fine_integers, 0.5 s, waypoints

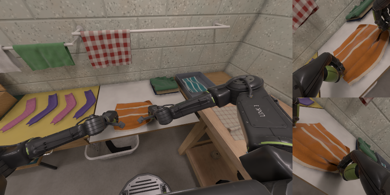R 455 -95 40, 8 1 -100, 99 11 8, 0, tips 15 46 121, 21 53 125, 4 56 125, -13 50 122, -27 53 110. L 446 131 42, 9 -1 -100, -98 17 -9, 0, tips 15 -47 121, 21 -56 125, 4 -53 125, -13 -51 122, -28 -53 110. Base. Head -8 45. Camera 103 -11 588, 70 -10 -71, -14 -99 0
45546,-9506,4015,20560,22995,881,0,1477,4590,12145,2138,5314,12476,383,5553,12471,-1267,5047,12194,-2731,5253,10963,44641,13142,4217,-19826,23591,-968,0,1472,-4727,12141,2078,-5607,12515,361,-5284,12455,-1259,-5079,12163,-2757,-5312,10980,0,0,0,-1393,7853

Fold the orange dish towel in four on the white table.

45298,-9456,3309,20551,23009,858,0,1689,5657,11720,2038,4314,12076,382,5060,12279,-1266,4938,12192,-2728,5146,10962,44377,13107,3460,-19840,23607,-946,0,1686,-6209,11583,2026,-4244,12136,456,-4522,12264,-1262,-5118,12168,-2757,-5312,10880,-8,-2,-1,-1422,7862
